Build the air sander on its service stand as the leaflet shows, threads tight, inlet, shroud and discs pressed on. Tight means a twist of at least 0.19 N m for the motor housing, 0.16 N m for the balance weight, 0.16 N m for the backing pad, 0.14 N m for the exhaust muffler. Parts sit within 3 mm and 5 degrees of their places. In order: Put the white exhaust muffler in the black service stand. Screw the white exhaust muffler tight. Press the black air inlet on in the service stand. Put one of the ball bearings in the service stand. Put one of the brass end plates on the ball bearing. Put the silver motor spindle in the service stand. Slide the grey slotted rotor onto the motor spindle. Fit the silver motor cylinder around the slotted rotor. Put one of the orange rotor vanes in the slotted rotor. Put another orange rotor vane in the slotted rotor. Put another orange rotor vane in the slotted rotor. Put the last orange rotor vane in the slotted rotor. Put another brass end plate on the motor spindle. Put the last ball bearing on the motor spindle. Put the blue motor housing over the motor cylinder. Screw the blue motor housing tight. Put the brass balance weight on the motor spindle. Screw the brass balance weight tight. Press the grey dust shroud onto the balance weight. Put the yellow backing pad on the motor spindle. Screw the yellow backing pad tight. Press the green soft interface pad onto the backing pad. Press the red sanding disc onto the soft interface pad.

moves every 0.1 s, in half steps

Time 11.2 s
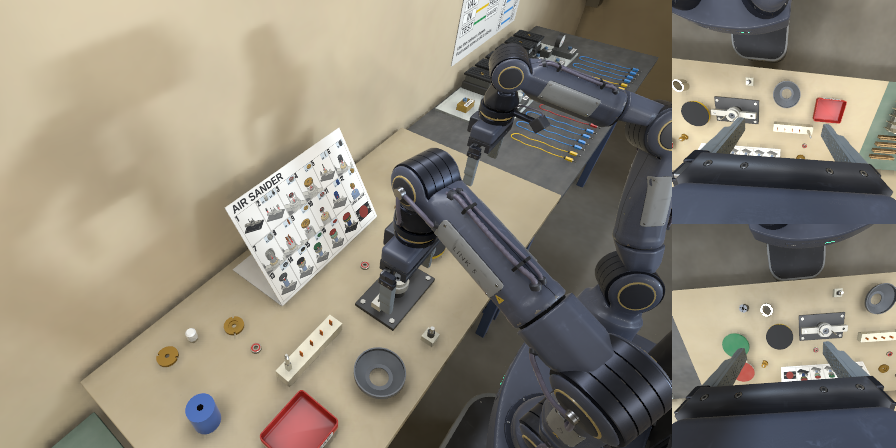C546 R577655442501600500437500422110e650619427 L528654363500600500437500422110e572618303

R502498500 L502498500
B502504500
B509513500
R499500496 L499500496 B517525499
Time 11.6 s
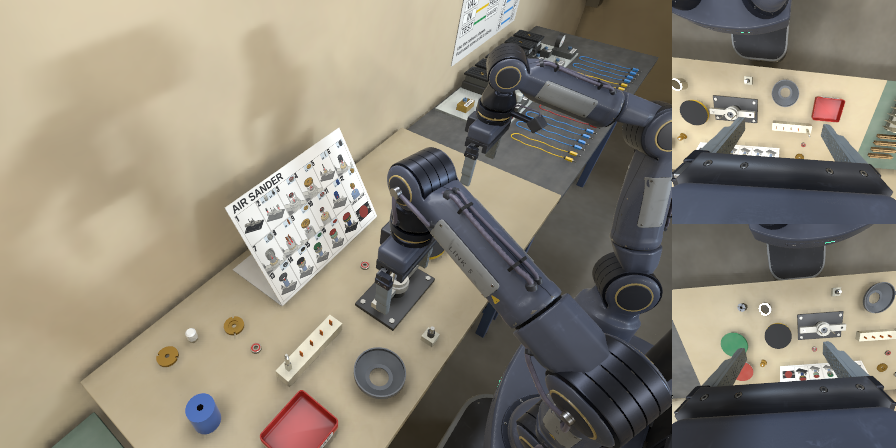C546 R574655441500600500437500422110e647619426 L525653362500600500437500422110e569618302

B524536499
B529544499
B532549498
B532548498
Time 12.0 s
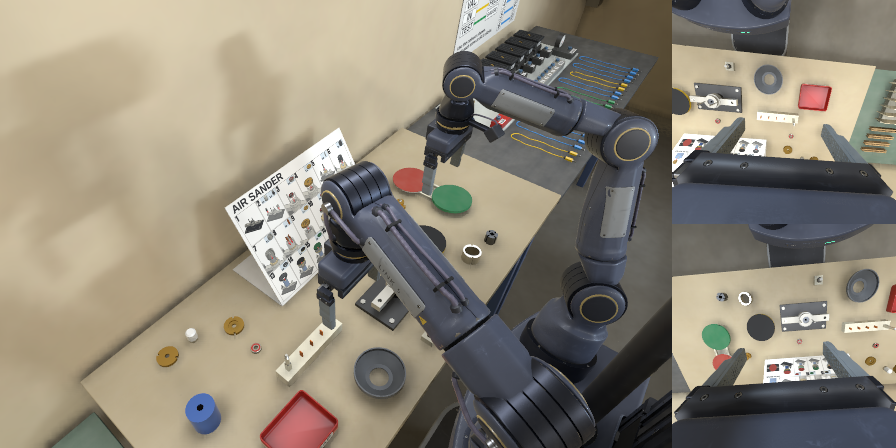C546 R551655434501600500437500422110e628619420 L502654355500600500437500423110e549618296

B529543499
B523534499
B516524499
B508512500
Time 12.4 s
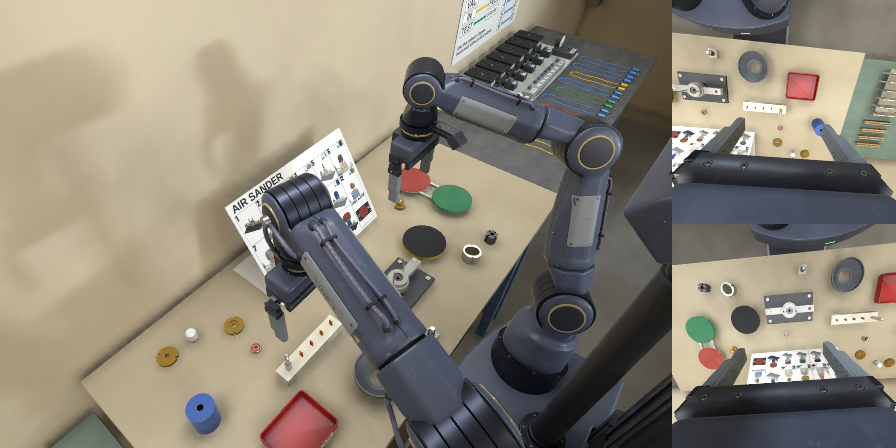C546 R536655429501600500437500422110e611619414 L486654351500600500436500423110e531618291

hold
hold
hold
hold
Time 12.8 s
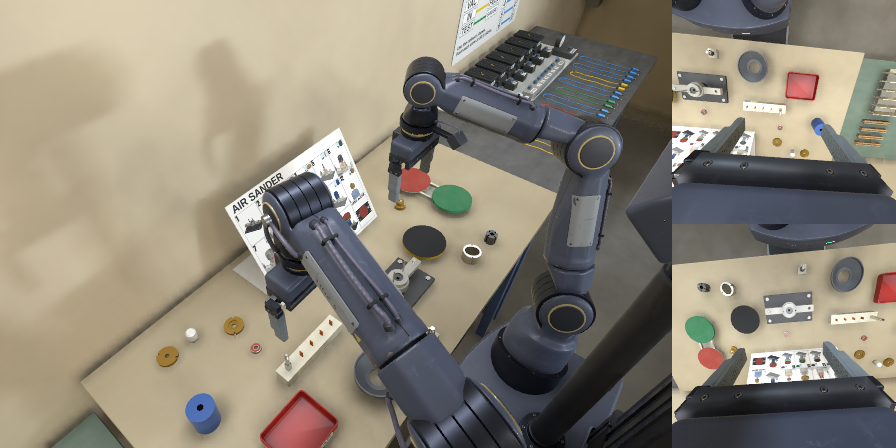C546 R536655430501600500437500422110e610619414 L487654351500600500436500423110e530618290

hold
hold
hold
R504514528500492500494 L482520510500500502496
R506528560500482500484 L457544521502500502489
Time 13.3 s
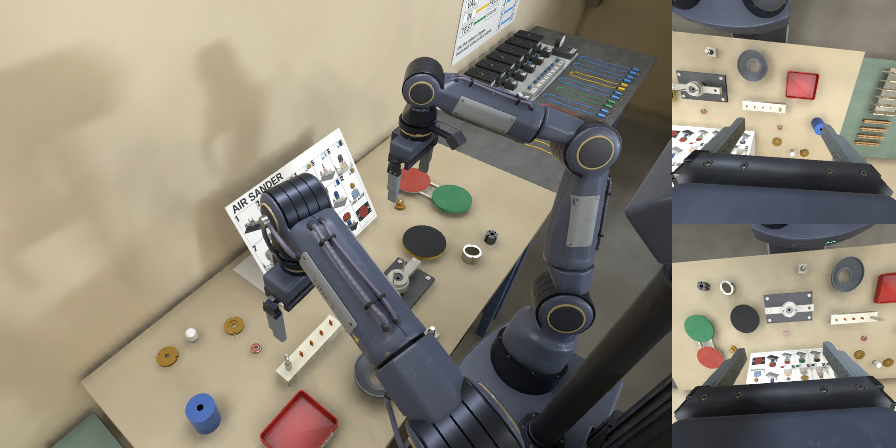C546 R536655430501600500438500422110e609619415 L486654351500600500436500423110e530618291

R507538584500474500500 L443560530503500504500
R507540594500470500477 L437564531503500504483
R508540596500468500500 L435568532503500505500
R506540599500468502491 L431572533503500505493
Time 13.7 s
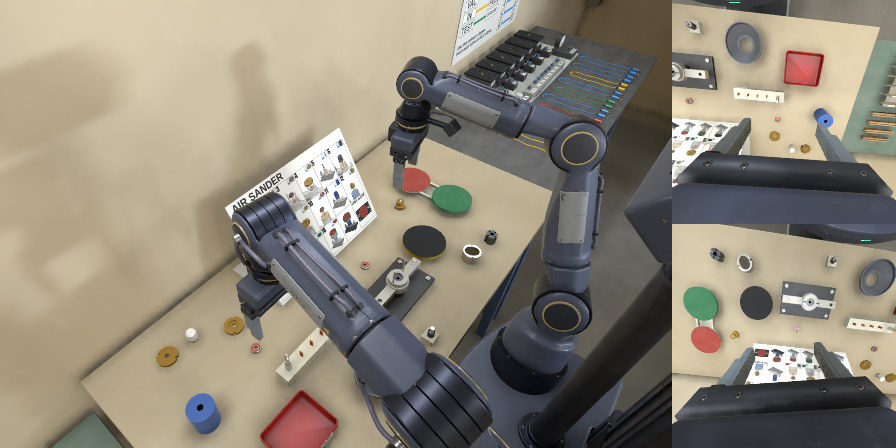C546 R537665451501600499457500410085e607622420 L471669358498600502436500423093e524619298

R509540600502468502500 L430572535503500505500
R511540602502468500491 L428568537505500505493
R509540600502468500500 L428568537505500505500
R505542603500468502490 L426568538503500505494
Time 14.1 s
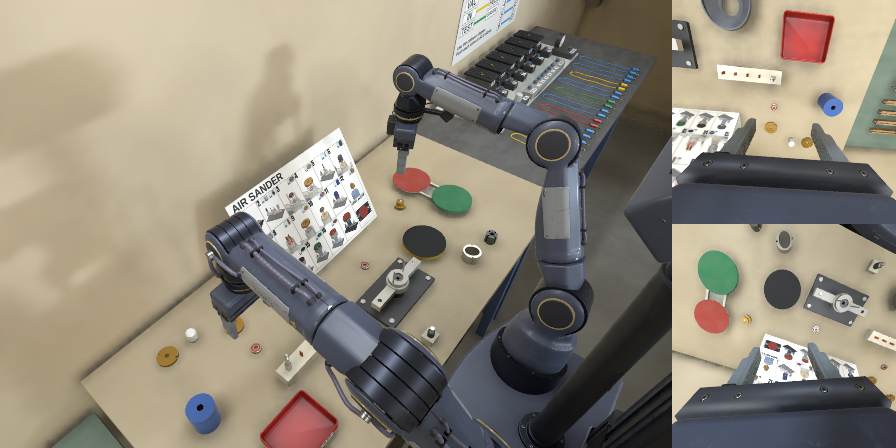C546 R539674473501600500480500402067e602627429 L456685367495600504436500423079e514623309

R503540602500468502500 L428570537503500505500
R505540601502470500494 L430572537505500505493
R506534589502472500500 L430572535505500505500
R505528573502476500497 L430568535503500505494
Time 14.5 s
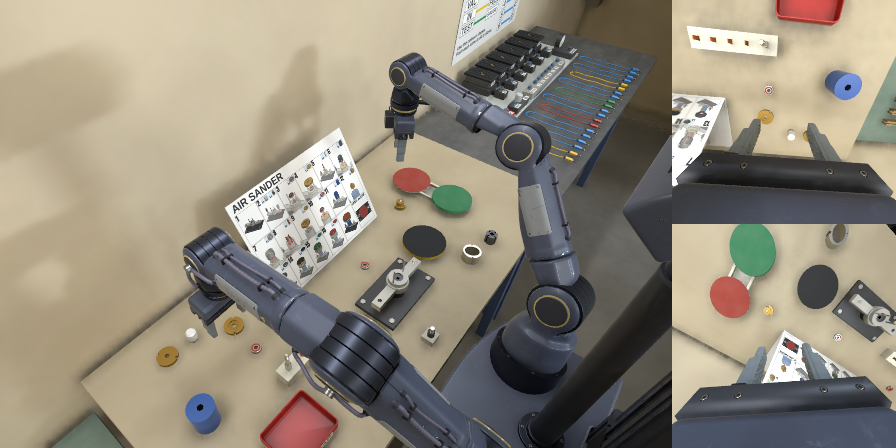C546 R540683495501600500502500400051e594638440 L440700375492599507436500423066e503631319

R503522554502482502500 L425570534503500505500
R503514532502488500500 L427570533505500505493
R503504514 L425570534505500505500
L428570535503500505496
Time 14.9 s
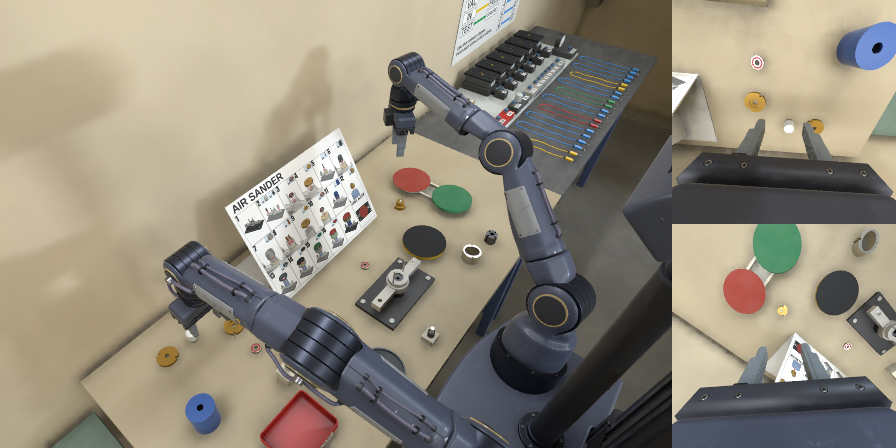C546 R540686503501600500512500401048e590645445 L424716383489599509436500423053e491645329

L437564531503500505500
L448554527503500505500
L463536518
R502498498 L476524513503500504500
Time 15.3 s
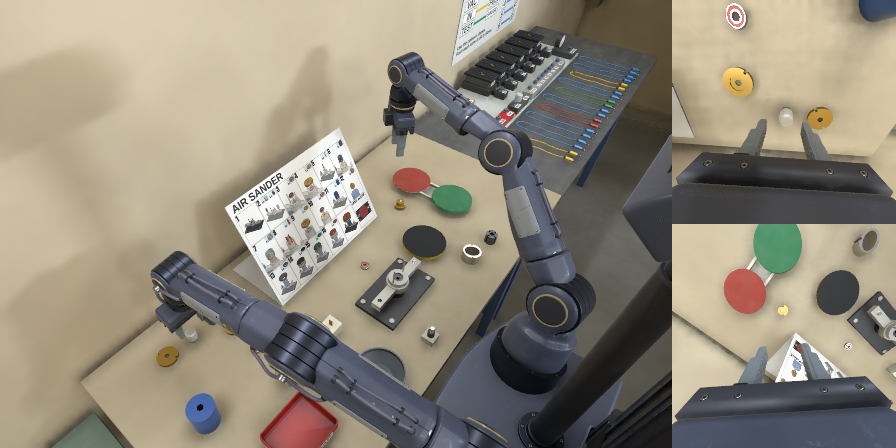C546 R540686503501600501512501401048e590645444 L412728389487599510436500423049e484661338

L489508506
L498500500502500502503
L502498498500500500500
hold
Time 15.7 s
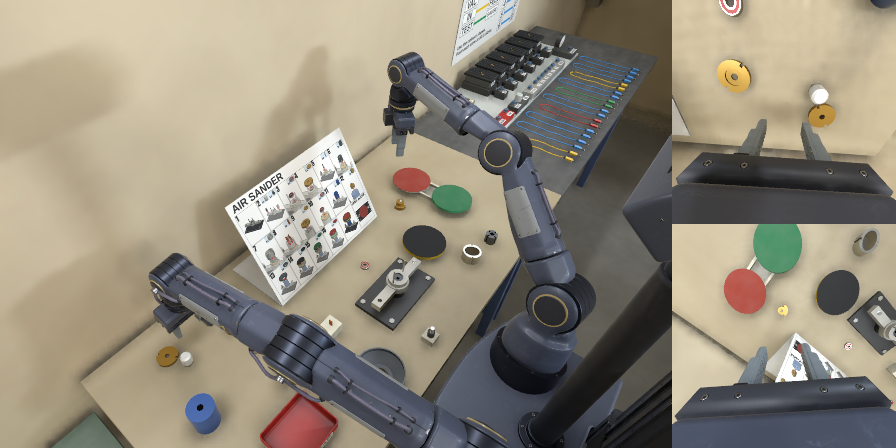C546 R540686503501600501512501401048e589645445 L411729390486598511436500423049e483663338

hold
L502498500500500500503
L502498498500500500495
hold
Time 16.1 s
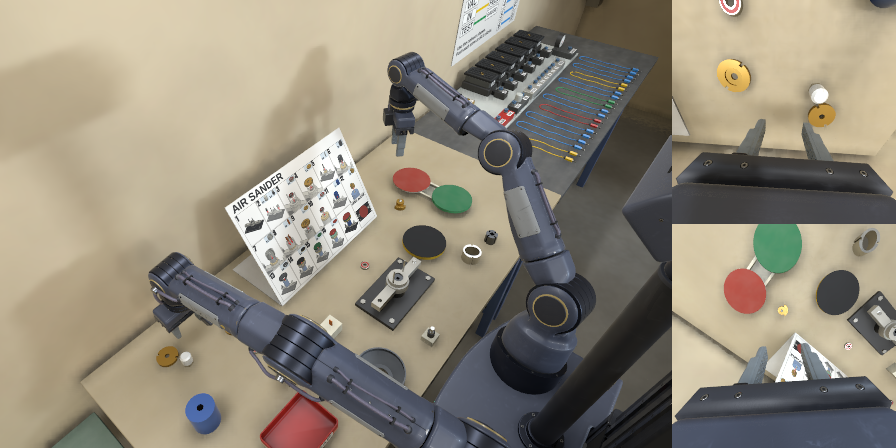C546 R540686503501600501512500401048e589645445 L410729390486598511436500423047e483663339

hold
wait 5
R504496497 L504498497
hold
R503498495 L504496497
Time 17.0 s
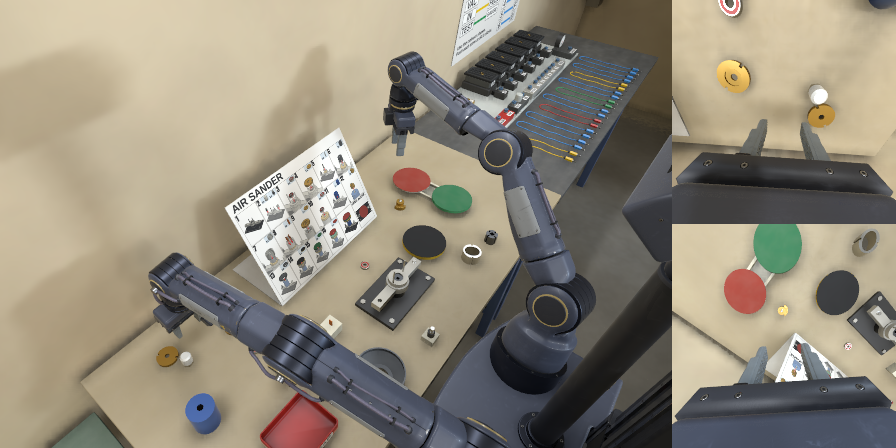C546 R540686503501600501512501401048e590645445 L411729389486598511436500423047e483663338

hold
hold
L503500473497500496500
L504498448494500491500
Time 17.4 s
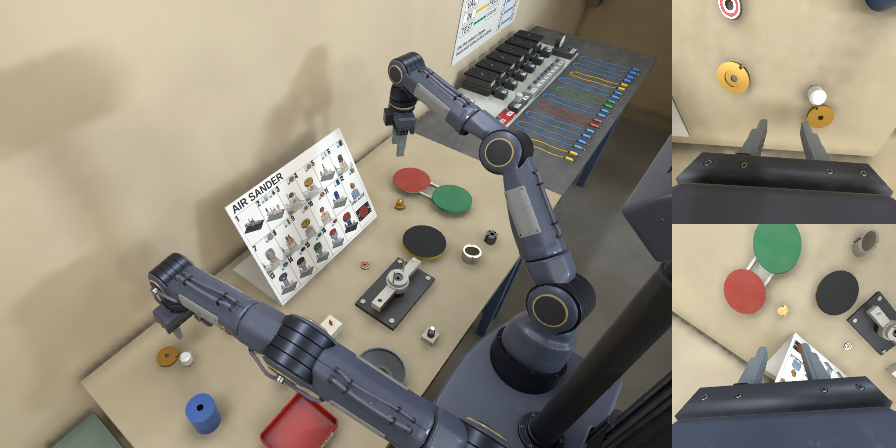C546 R540686503501600501512500401048e590645444 L411729388487599510436500423047e483662337

R502498498 L503498436491500488500
L503498438491500488500
L502500453492500491500
L501498467494500493500
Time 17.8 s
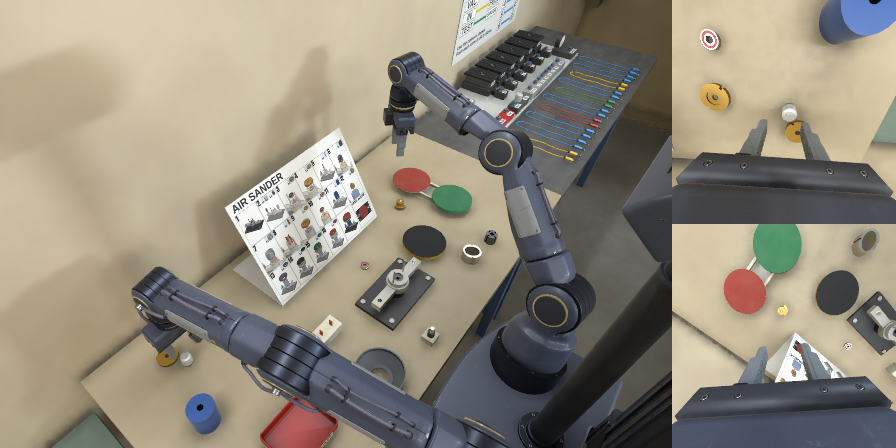C546 R540686503501600501512500401048e590645444 L411729375495600504436500423047e481662333

L503498483
hold
hold
hold
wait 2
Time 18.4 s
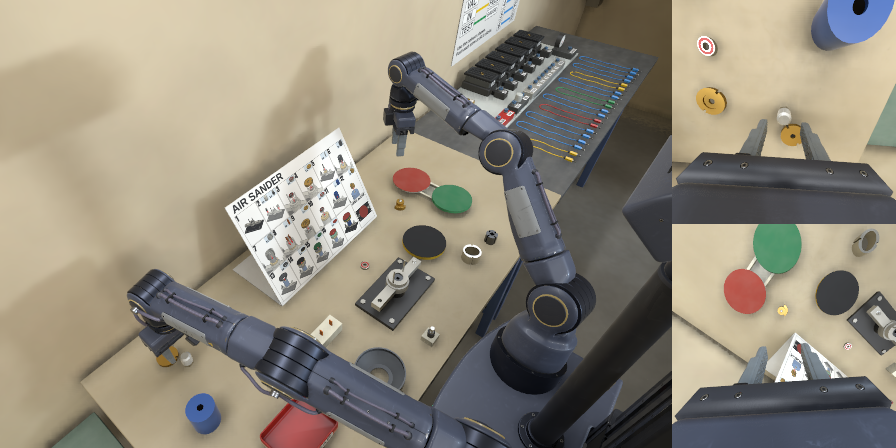C546 R540686503501600501512500401048e590645444 L411729374497600503436500423047e481663333

hold
L502516498
L501532496
L501538496
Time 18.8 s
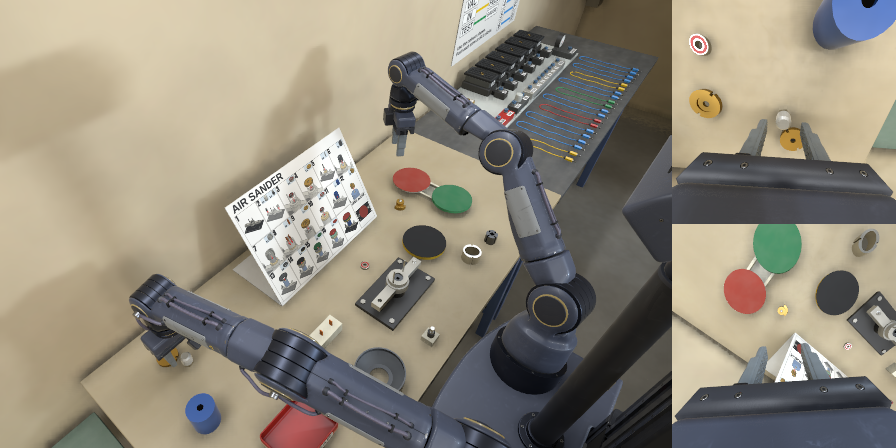C546 R540686503501600501512501401048e590645444 L411733373497600503436500423047e480664333

L502536498
L502528498
L504522497
hold
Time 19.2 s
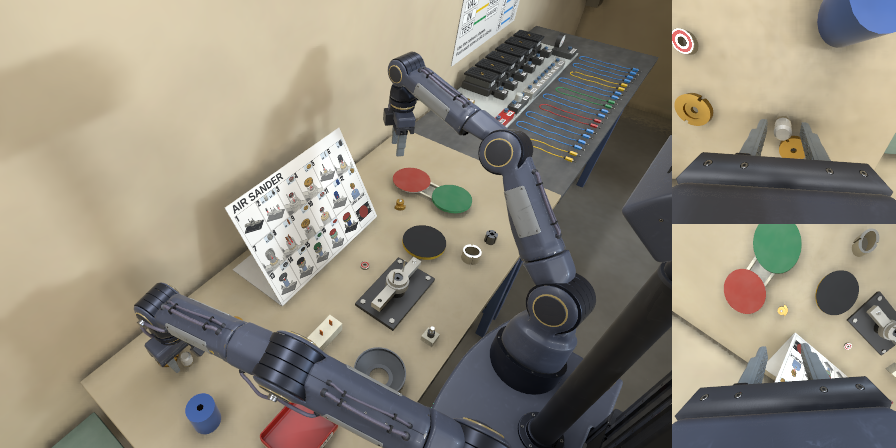C546 R540686503501600501512500401048e590645444 L411739373497600503436500423047e479666333

L502502498
hold
L502500500500500500466
hold
hold
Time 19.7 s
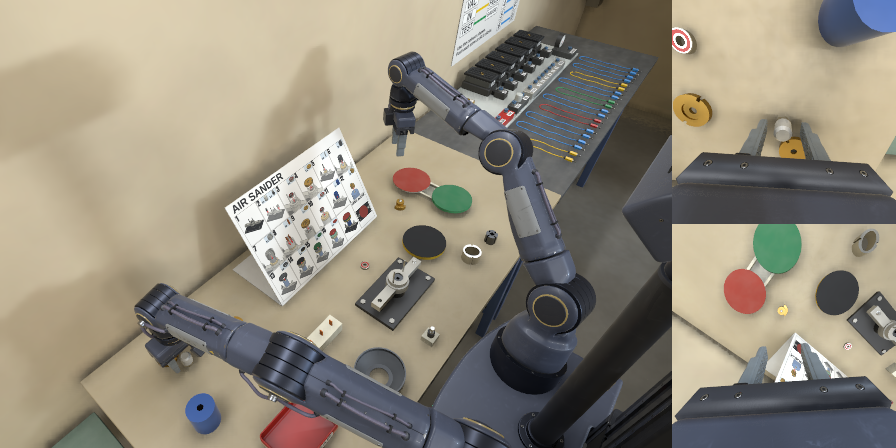C546 R540686503501600501512501401048e590645444 L411740373497600503436500423046e479666333

hold
hold
hold
hold
hold
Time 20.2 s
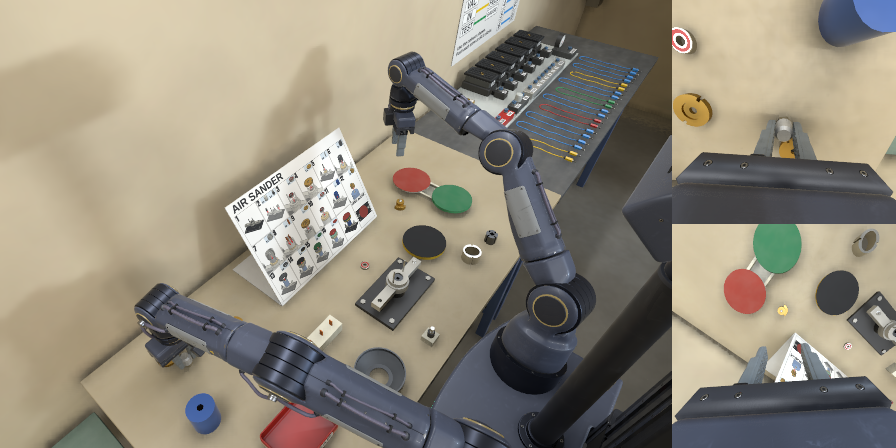C546 R540686503501600501512500401048e590645444 L411740373497600503436500423024e479666333

L504472497
L510448500
L535444513
L563456526
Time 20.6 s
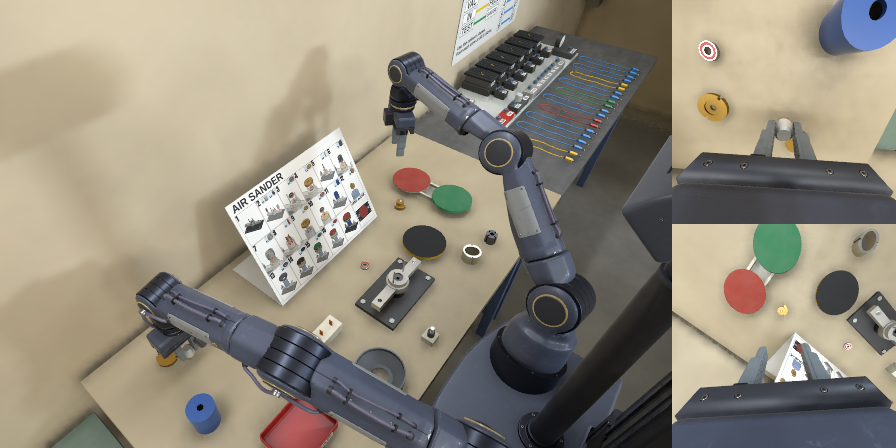C546 R540686503501600501512501401048e590645444 L414732374497600503436500423024e482660332

L583464538
L592472542
L595480544
L599484543
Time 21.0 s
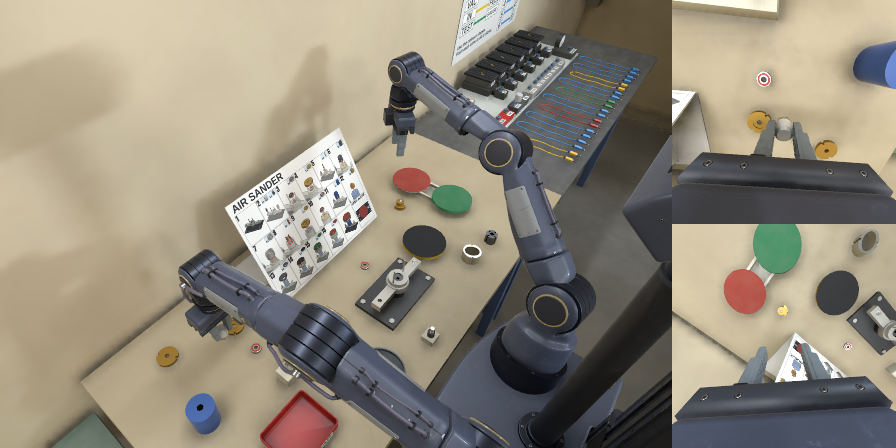C546 R540686503501600501512500401048e590645444 L435725384496600503436500423024e492646332

L598486541
L601484542
L595480544
L593478546
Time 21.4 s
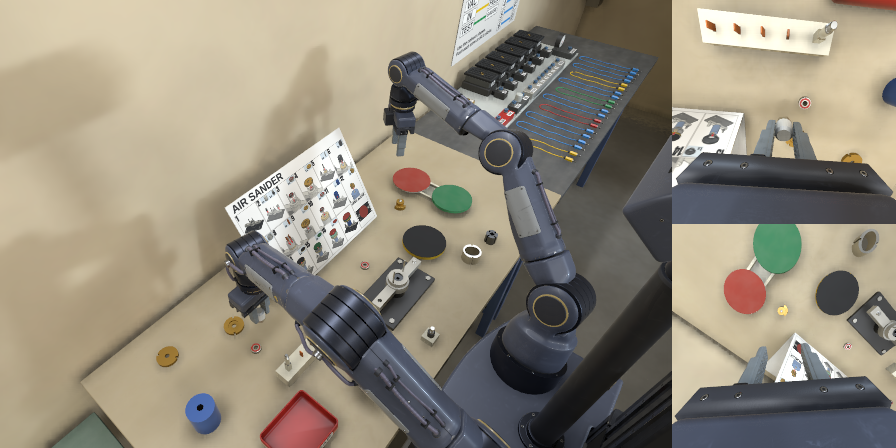C546 R540686503501600501512500401048e590645444 L456722394496600503436500423024e501637333

L593480544
L592482542
L591486536
L594488538
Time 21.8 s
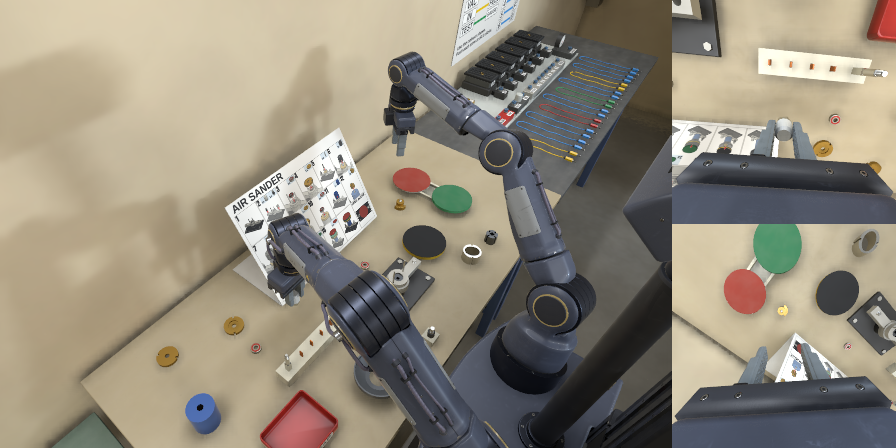C546 R540686503501600501512500401048e590645444 L473719402497600503436500423024e509631335

L594486542
L597482545
L595482544
L597480543
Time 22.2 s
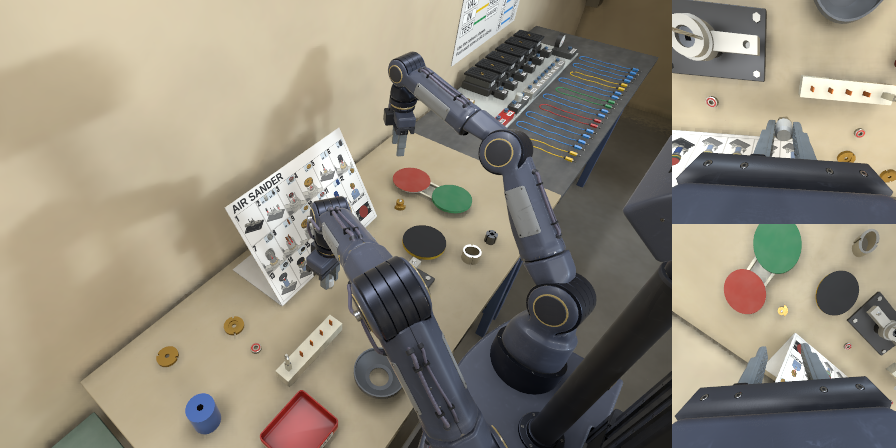C546 R540686503501600501512500401048e590645444 L493716411497600503436500423024e517629339

L597480543
L592480540
L590482539
L592480540
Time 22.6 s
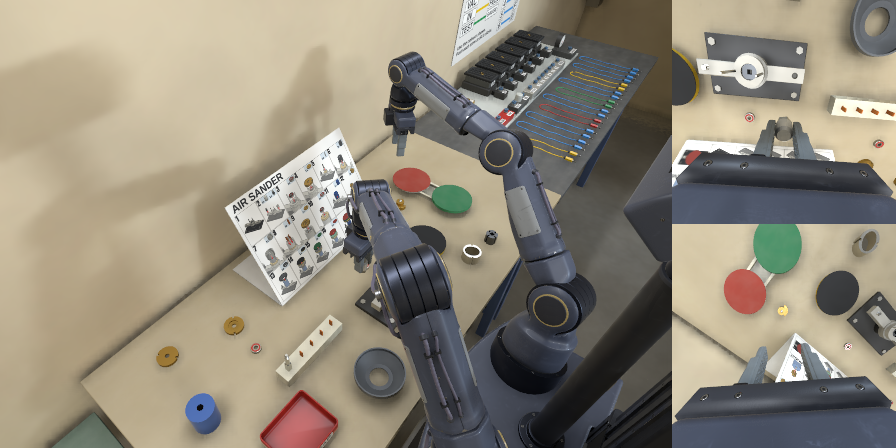C546 R540686503501600501512500401048e590645444 L516712422497600503436500423024e526628345

L593482544
L598484547
L597484545
L598486541e539518541
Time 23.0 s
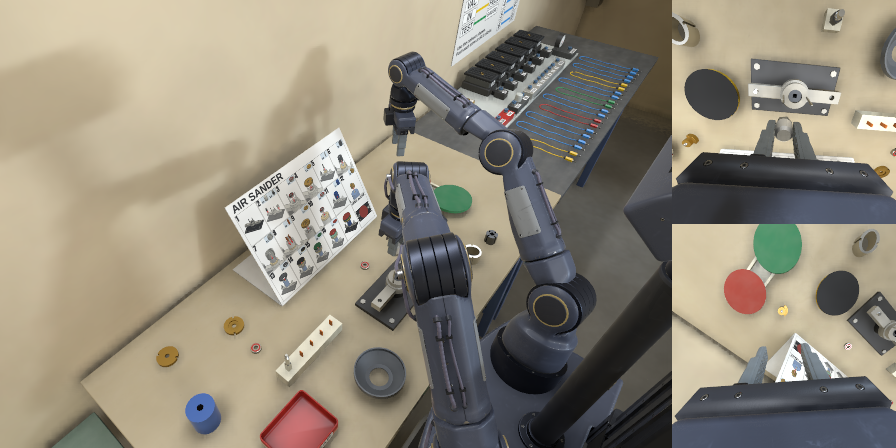C546 R540686503501600501512500401048e590645444 L537708432497600503436500423024e535629353

L585498537e533522540
L568512531
L542530518
L517544505
